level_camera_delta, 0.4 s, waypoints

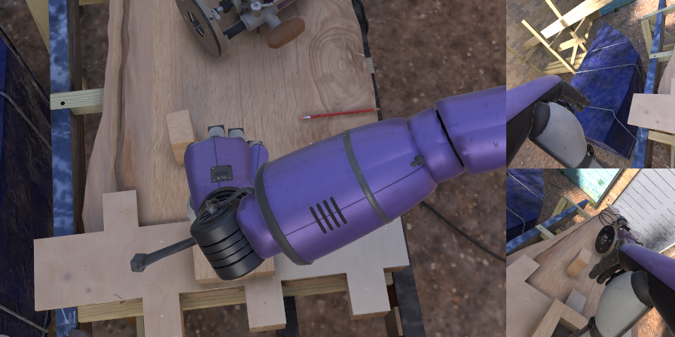R -91 1238 386, 1 100 -1, -13 1 99, 144, tips 27 -3 218, 37 167 220, 7 168 219, -22 168 213, -48 169 186. L -426 1176 123, 0 100 0, 79 0 -62, 168, tips 26 18 216, 37 -182 218, 7 -183 219, -22 -184 213, -49 -181 180. Camera 1505, -2 94 34, 100 2 0

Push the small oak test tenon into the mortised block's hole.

R465489578501496501487t499506500i500490499m500493500r500492500l500492503 L500500500
